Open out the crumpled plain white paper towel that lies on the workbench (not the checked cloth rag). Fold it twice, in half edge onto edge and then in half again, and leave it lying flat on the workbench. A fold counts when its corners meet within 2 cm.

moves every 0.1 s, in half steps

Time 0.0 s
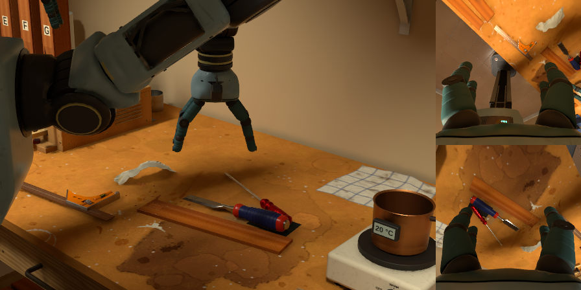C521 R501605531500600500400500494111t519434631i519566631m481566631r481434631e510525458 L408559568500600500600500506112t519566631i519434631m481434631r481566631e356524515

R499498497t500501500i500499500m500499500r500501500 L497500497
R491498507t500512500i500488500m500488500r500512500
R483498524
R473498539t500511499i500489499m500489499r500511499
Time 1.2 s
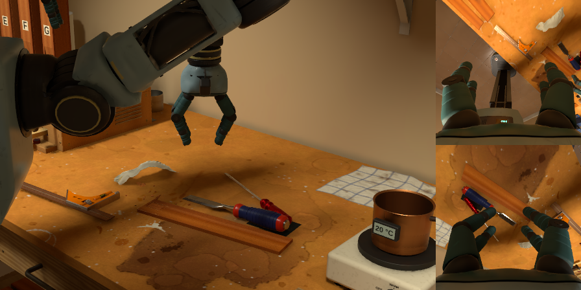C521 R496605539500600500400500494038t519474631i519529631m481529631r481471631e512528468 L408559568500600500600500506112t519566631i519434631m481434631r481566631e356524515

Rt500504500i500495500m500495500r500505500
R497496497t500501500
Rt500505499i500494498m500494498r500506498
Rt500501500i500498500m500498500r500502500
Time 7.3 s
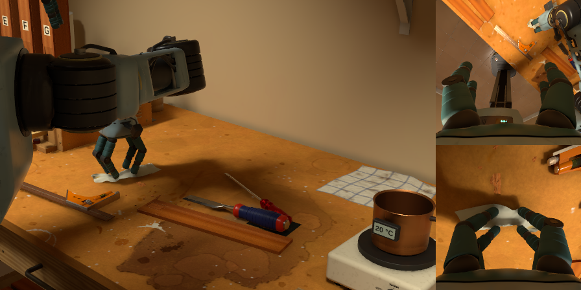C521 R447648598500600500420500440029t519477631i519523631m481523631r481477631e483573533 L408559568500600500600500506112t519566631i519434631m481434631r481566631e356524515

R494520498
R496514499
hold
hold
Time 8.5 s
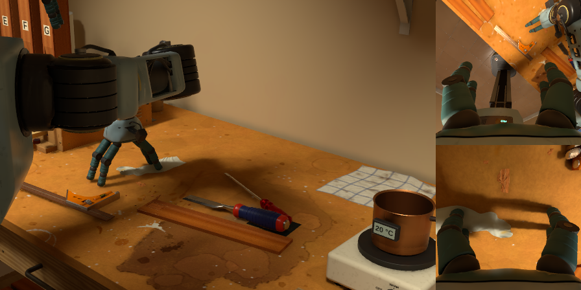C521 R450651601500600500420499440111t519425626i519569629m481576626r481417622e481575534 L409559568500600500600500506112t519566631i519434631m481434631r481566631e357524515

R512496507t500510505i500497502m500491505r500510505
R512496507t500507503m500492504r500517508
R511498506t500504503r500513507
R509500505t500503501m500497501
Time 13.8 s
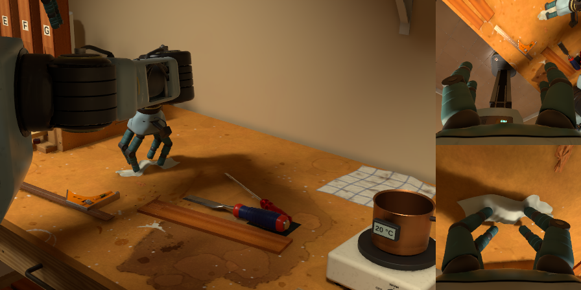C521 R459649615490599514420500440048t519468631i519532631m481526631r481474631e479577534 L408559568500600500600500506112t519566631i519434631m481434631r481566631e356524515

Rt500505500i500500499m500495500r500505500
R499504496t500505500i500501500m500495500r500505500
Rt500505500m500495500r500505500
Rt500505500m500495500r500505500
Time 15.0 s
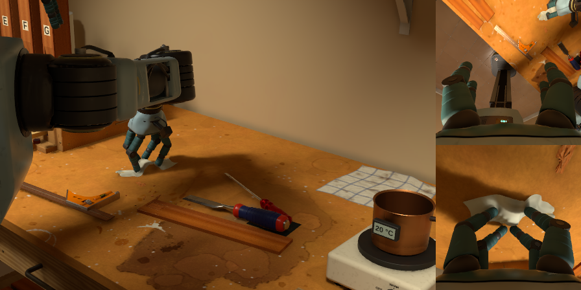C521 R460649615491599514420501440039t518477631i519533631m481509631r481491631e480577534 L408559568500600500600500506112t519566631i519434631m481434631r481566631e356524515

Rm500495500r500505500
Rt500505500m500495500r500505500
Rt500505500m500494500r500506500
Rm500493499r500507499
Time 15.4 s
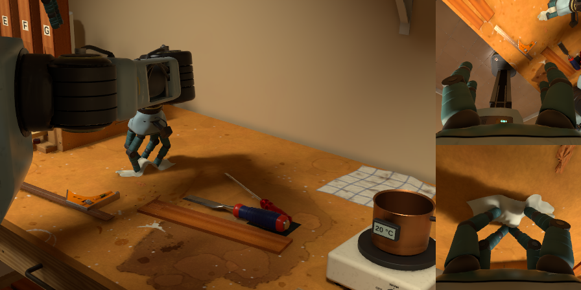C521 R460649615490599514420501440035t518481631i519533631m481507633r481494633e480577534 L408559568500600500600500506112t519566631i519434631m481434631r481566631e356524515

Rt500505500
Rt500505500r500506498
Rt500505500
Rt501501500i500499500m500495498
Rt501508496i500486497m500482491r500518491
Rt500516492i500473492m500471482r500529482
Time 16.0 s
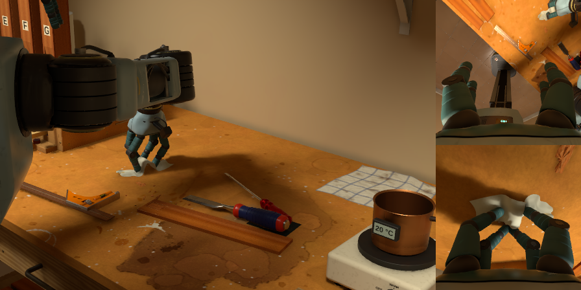C521 R459649615490599514420500440023t519488629i519528630m481506633r481495633e480577534 L408559568500600500600500506112t519566631i519434631m481434631r481566631e356524515

Rt500521489i500465487m500463473r500537473
Rt500514493i500474490r500536474
Rt500507498i500487496m500466478r500533478
Rt500502501i500497500m500475486r500525486
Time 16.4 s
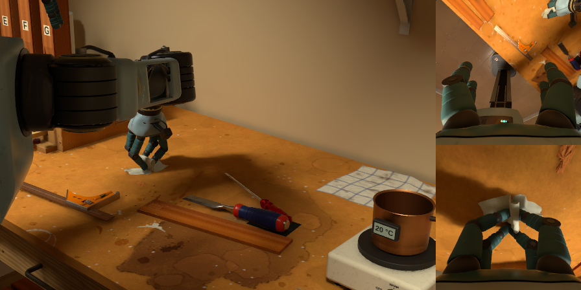C521 R459650615490599514420500440000t518498626i519513627m481505633r481495633e480577534 L408559568500600500600500506112t519566631i519434631m481434631r481566631e356524515

Rt500499502i500501501m500479489r500520489
Rt500500501i500499500
hold
R497496497t500501500
R497488497
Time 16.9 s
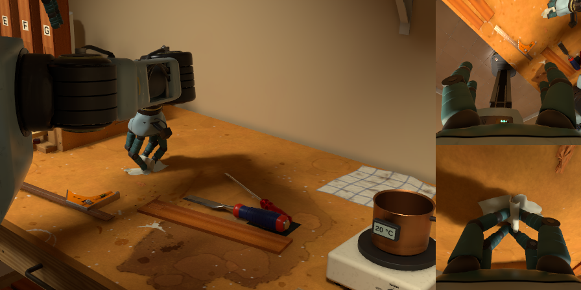C521 R459650615490599514420500440000t518497627i519513628m481505633r481495633e480577534 L408559568500600500600500506112t519566631i519434631m481434631r481566631e356524515

R497478497
R499466497t500501500
R499458496
R499448496i500498499
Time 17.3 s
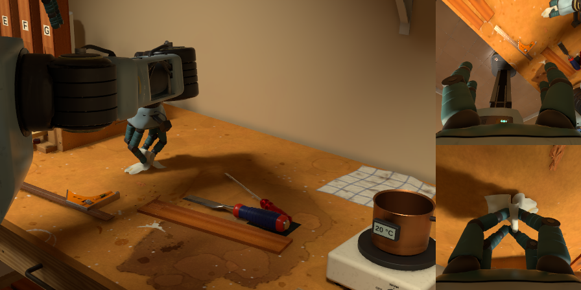C521 R459645615490599514420500440000t518497628i519514628m481505633r481495633e481575534 L408559568500600500600500506112t519566631i519434631m481434631r481566631e356524515

R499438496t500501499
R497432497
R497434497
R497452497
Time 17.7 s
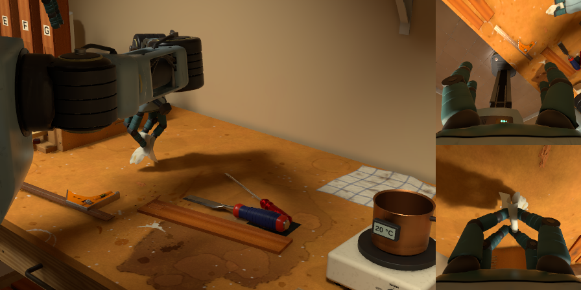C521 R459634615490598514420500440000t518497627i519513628m481505633r481495633e484571533 L408559568500600500600500506112t519566631i519434631m481434631r481566631e356524515

R499472497
hold
hold
hold
R486498493508498488500e505486498
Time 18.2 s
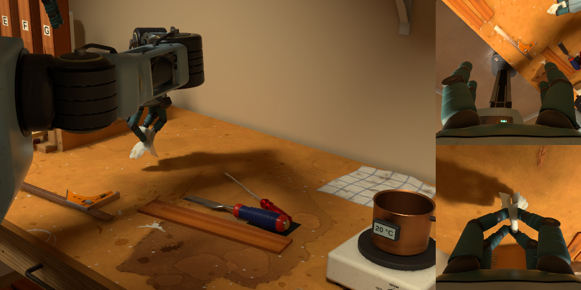C521 R459632615490599514420500440000t518497627i519513628m481505633r481495633e484569533 L408559568500600500600500506112t519566631i519434631m481434631r481566631e356524515

R474500489518494474500
R466500483524492464500
R462502482526490463500
R462502482527490461500
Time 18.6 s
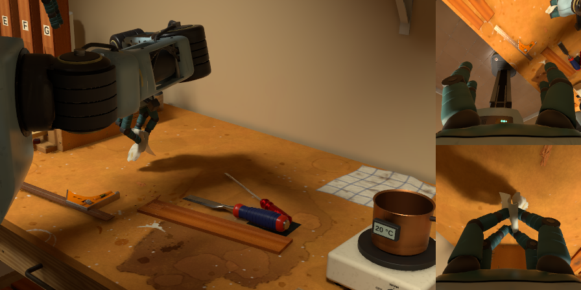C521 R455633613505597524424520438000t518497627i519513628m481505633r481495633e486565532 L408559568500600500600500506112t519566631i519434631m481434631r481566631e356524515

R461502484527490461500
R461502484527490461500
R461502484525490460500
R461502484527490461500
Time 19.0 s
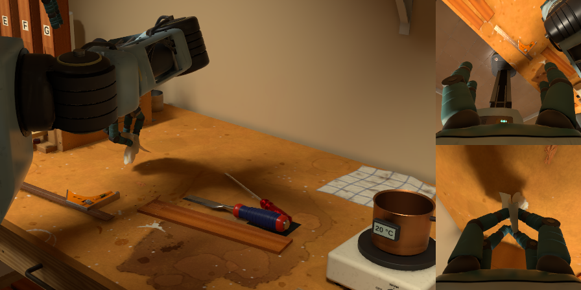C521 R450633612524589539435545439000t518497627i519513628m481505633r481495633e484563533 L408559568500600500600500506112t519566631i519434631m481434631r481566631e356524515

R461502484527490461500
R463504485527490461500
R465506485527490461500
R467514484529492461500
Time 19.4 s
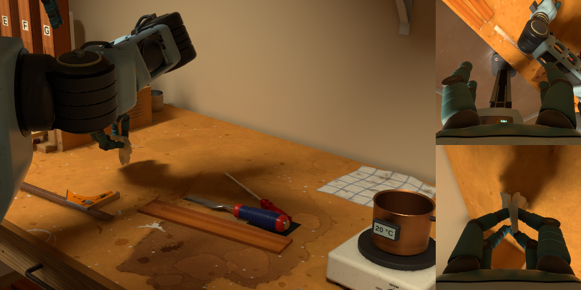C521 R444634610540574554451567444000t518497627i519513628m481505633r481495633e477563536 L408559568500600500600500506112t519566631i519434631m481434631r481566631e356524515

R470522483530494464500
R473534480529496472500t500503500i500496499m500477488r500522488
R477540477525498479500t500501500i500498500m500479489r500521489
R477542470
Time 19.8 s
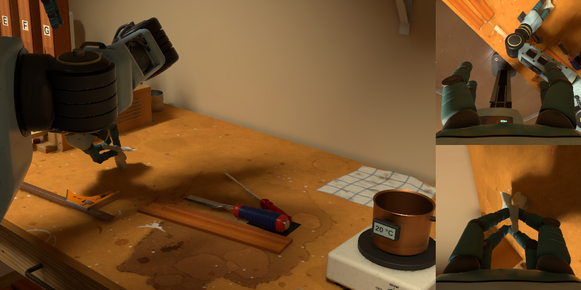C521 R440638607550557565465582455000t518498628i519514628m481505633r481495633e469567538 L408559568500600500600500506112t519566631i519434631m481434631r481566631e356524515

R475540468509500493500t500501499i500497499
R474536465503500497500
R475536463500500500500
R479526471491500507500e494508500
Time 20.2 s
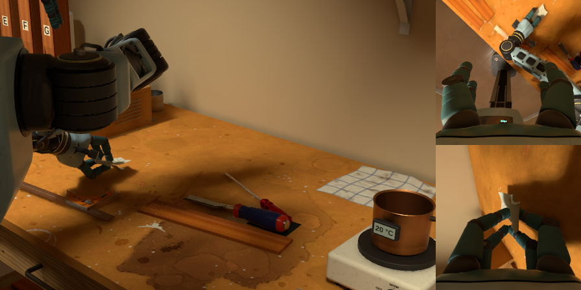C521 R436644602551553567468585458000t518497627i519513628m481505633r481495633e465572538 L408559568500600500600500506112t519566631i519434631m481434631r481566631e356524515

R483520477480500514500e504494499
R488510485471500521500e522488497
R493504489465500526500t500504498i500494497m500476486r500524486e534486495
R496500494462500529500t500506497i500491496m500473483r500527483
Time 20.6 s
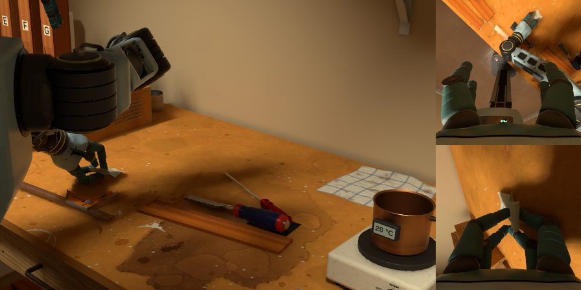C521 R434648599546566559460575447000t518497627i519513628m481505633r481495633e467570538 L408559568500600500600500506112t519566631i519434631m481434631r481566631e356524515

R497500497461500531500t500508496i500488495m500470481r500530481
R500500500461500531500t500510495i500485493m500467478r500533478
R502500501461500531500t500511494i500482491m500465475r500535475
R502500501461500531500t500510494i500484492m500467477r500533477
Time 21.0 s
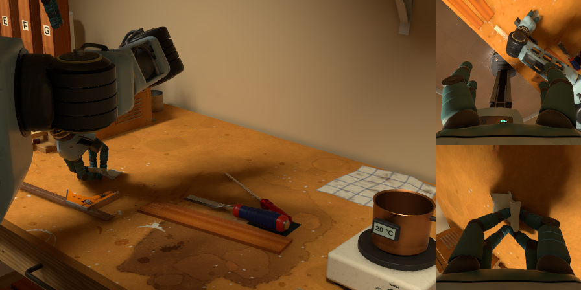C521 R434648599533584542449554433000t518498627i519513628m481505633r481495633e473569537 L408559568500600500600500506112t519566631i519434631m481434631r481566631e356524515

R501500503465500528500t500508496i500487494m500469480r500530480
R501498503474500520500t500506497i500490496m500472483r500528483
R500498500t500501500i500498499m500479489r500521489
hold
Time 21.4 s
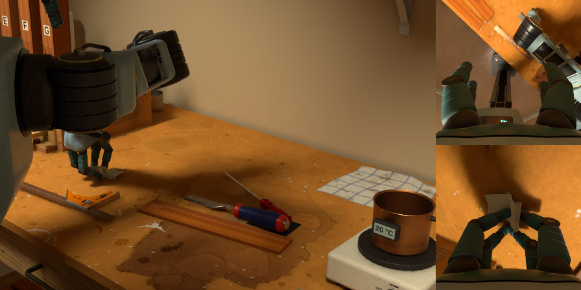C521 R434649599521594527443535426000t518498627i519514628m481505633r481495633e476570536 L408559568500600500600500506112t519566631i519434631m481434631r481566631e356524515

hold
Ri500497499
hold
R497500497497500503500t500498501i500499500m500483491r500517491
R496500494491500507500t500486503i500508502m500502497r500498497
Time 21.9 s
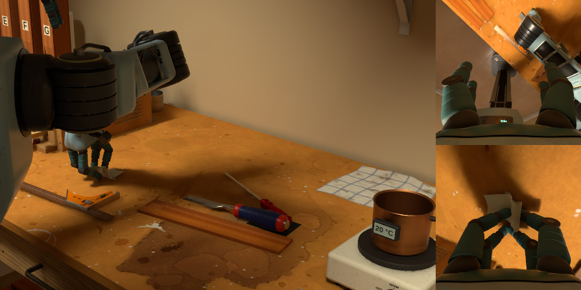C521 R434649599521594527443534425000t518498628i519514628m481505633r481495633e476570536 L408559568500600500600500506112t519566631i519434631m481434631r481566631e356524515

R495500492485500512500t500476504i500518503m500522499r500478499
R493498489483500513500t500474503i500521503m500524499r500474499
R491500488482500515500t500479500i500518501m500526499r500474499
R491504488480500514500i500516501m500522499
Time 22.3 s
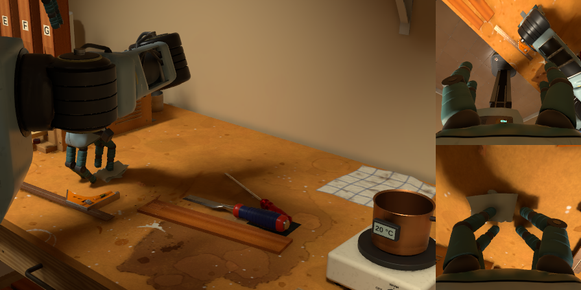C521 R433649598514597518441523423041t518470632i519528630m481524631r481472632e476571536 L408559568500600500600500506112t519566631i519434631m481434631r481566631e356524515

R491506488480500514500i500514501m500519499
R491506488480500514500t500498500i500512501m500515499
R490506488482498515500m500511499
R490504488482498515500
